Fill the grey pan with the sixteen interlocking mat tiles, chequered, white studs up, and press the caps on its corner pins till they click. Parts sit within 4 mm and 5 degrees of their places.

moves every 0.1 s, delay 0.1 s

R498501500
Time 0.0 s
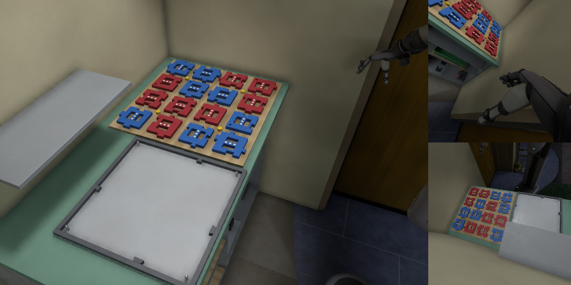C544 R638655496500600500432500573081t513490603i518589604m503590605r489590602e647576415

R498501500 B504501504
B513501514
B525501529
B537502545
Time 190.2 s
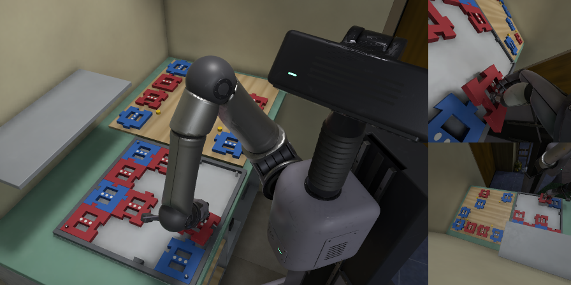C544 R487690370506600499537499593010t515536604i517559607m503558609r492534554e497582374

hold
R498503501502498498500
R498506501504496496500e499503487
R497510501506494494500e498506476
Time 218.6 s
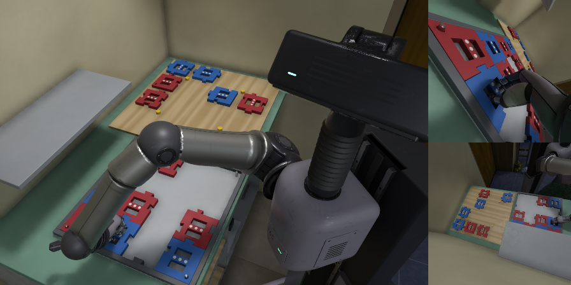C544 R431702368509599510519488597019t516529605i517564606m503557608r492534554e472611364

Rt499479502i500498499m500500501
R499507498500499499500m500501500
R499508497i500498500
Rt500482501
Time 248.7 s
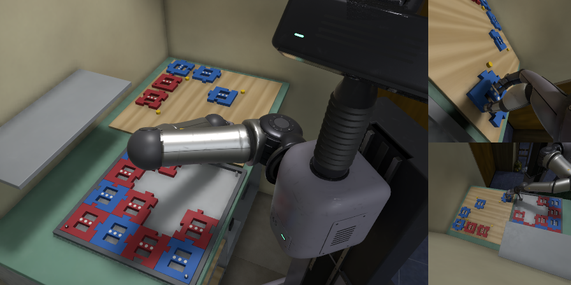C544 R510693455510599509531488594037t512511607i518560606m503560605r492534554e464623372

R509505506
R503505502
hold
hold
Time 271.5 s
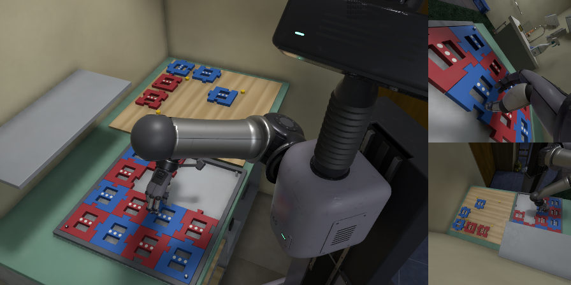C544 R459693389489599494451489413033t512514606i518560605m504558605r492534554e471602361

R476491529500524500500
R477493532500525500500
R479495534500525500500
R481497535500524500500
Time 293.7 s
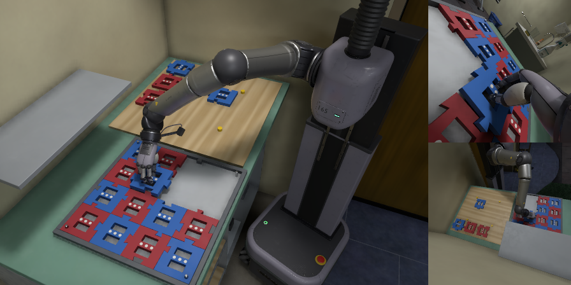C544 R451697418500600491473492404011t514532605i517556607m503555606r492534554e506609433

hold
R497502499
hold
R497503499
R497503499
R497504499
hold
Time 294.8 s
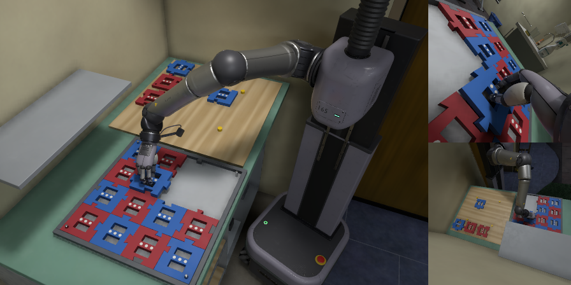C544 R450698417500600491474492404011t514532605i517556607m503555606r492534554e505610433

hold
hold
hold
hold
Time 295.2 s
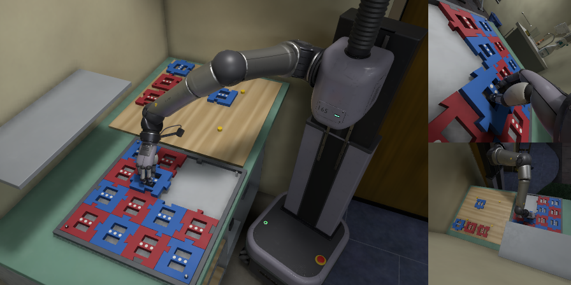C544 R450698418500600491474492404011t514532605i517556607m503555606r492534554e505610434

R498501499
hold
R499501499
hold
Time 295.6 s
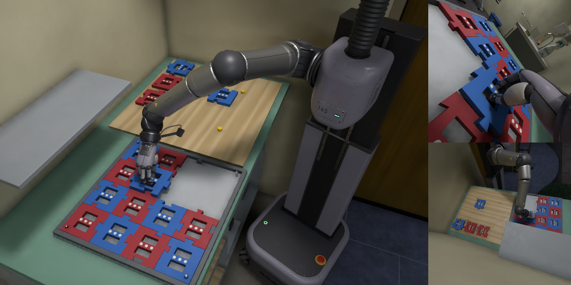C544 R450698418500600491474492404011t513532605i517556607m503555606r492534554e505610433

hold
hold
R498502500
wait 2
R498503499
hold
R497503499
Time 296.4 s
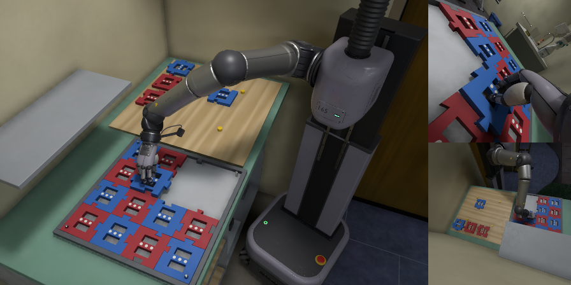C544 R450698418500600491474492404011t513532605i517556607m503555606r492534554e505610433

hold
hold
R497503500
R498504500
R498505499
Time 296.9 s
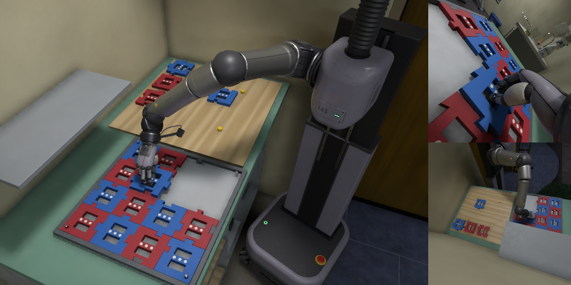C544 R450698418500600491474492404011t514532605i517556607m503555606r492534554e505611434

hold
hold
hold
R498503499500499501500
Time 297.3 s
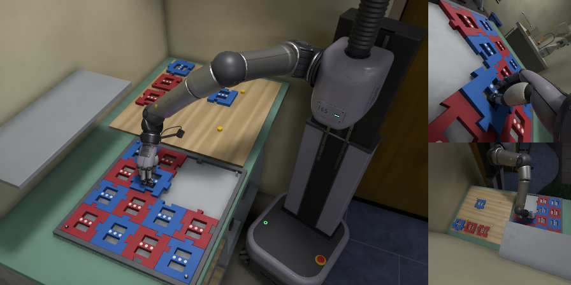C544 R450699417500600491474492404011t514532605i517556607m503555606r492534554e505611434

R498505499
R497506499501499501500
R497506499501499501500
R497506499
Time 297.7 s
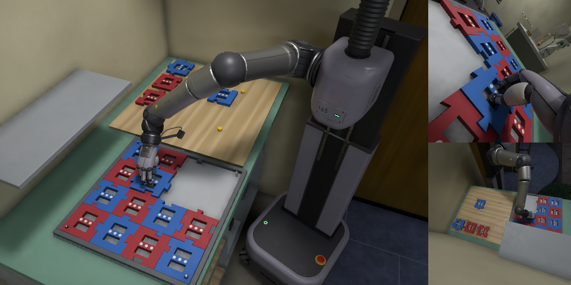C544 R450700417499600492475492404011t514532606i517556607m503554606r492534554e505612433

R497506499501500501500
R496508499
R496508499
R496507499500500500500
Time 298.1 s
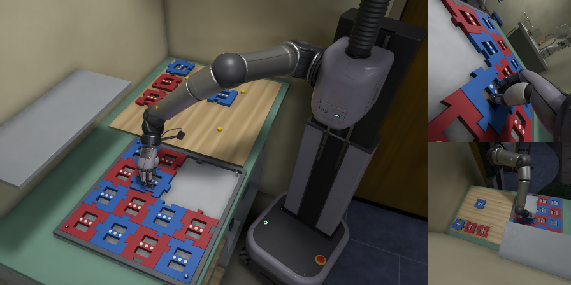C544 R450700417498600493475492403011t514532606i517556607m503554606r492534554e505612433

hold
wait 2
R497505499
R498506499
hold
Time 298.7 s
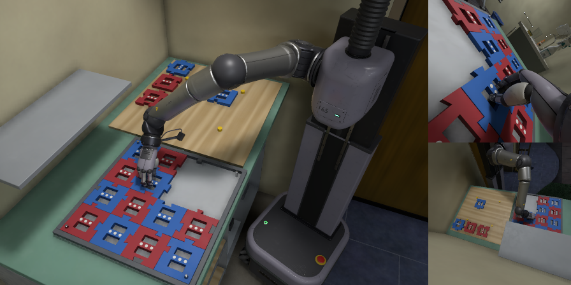C544 R450701417498600493475492403011t514532606i517556607m503554606r492534554e505613433

hold
hold
Rt499497500i500503500m500504500
Rt499493500i500505500m500507500
Rt499491499i500506500m500507500
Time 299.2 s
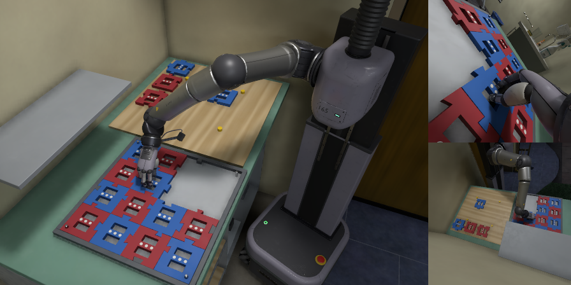C544 R450702417498600493475492404014t514530605i517558607m503556606r492534554e505613433

R498505499t498490499i500502500m500508500
Rt498490500i500499500m500509501
Rt498494502i500497500m499510503
R498504499t499500502m499508503
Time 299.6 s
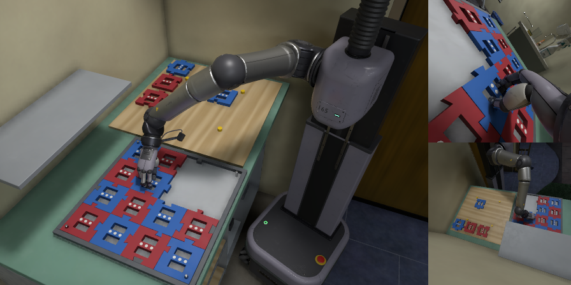C544 R450702417498600492475492404020t513526604i517560607m504556604r492534554e505613433

Rm499507503
Rt499500501
Rt498499501m500504502
Rm500503501
R497506498m500502501
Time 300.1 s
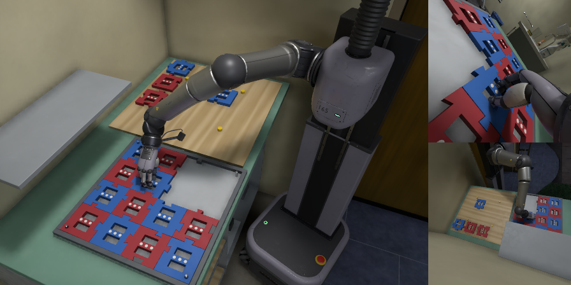C544 R450701418498600493475492404019t513527606i517559607m503558607r492534554e505613433

Rt497499500m500501500
Rm500500499
R497505499m501500498
R497503499
R497500499
R497496500m500501500
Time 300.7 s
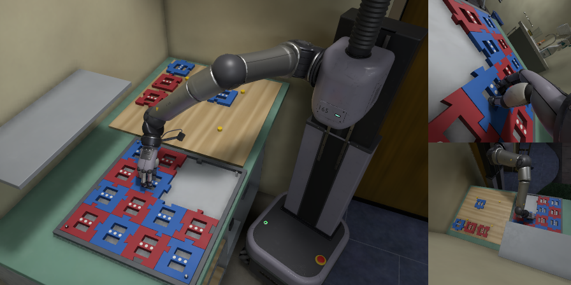C544 R450701417498600493475493403019t513526606i517559607m504557605r492534554e505613433

R497491500m499501502
R498488500t503499500i500501500m499501501
R497489501500502500500t505499500i500502499
R495492504500505500500i500503499m500500499
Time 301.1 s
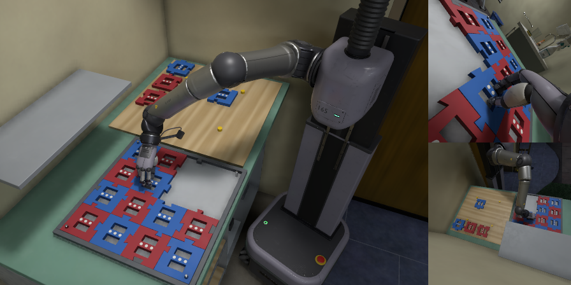C544 R450699417498600493475492404020t511526606i517559607m503558606r492534554e505611433

R492494509500509500500
R488494514500514500500i500501499
R486493518500518500500t501500500
R485493522500521500500
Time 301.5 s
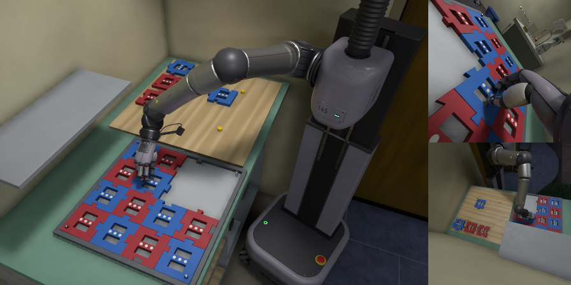C544 R448695420497600493464492407021t515526606i517561606m503558605r492534554e506607434

R485494524500523500500
R484496526500524501500
R484498527500524501500
R485500528500524501500
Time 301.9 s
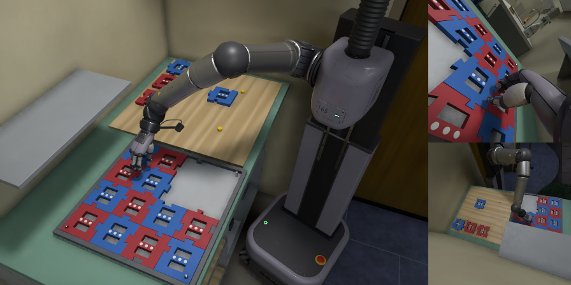C544 R443693428494600494442492419021t516526606i517561605m503558605r492534554e506604435

R485500529500524500500
R485501530500524500500
R486500531500524500500
R488501531500524501500
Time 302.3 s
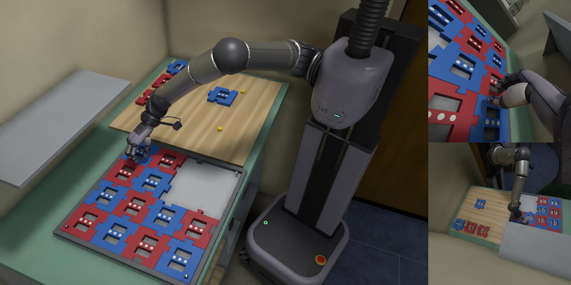C544 R439692438493600495423491437021t516526606i517561605m503558605r492534554e506603437

R489501532501524501500
R490501532501524501500
R490501534501525500500
R490502535500525500500
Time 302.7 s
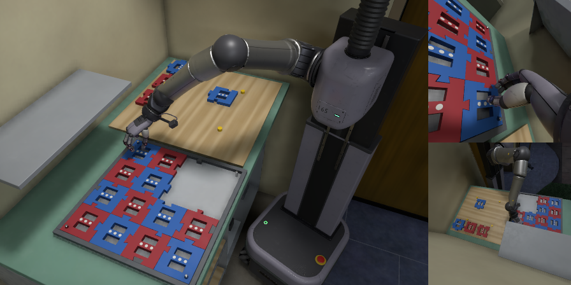C544 R436692449491600498409491460021t516526606i517561605m503558605r492534554e505602438

R490502536500524500500e505494496
R490502536501524500500
R491502535501524500500
R492502534501524500500
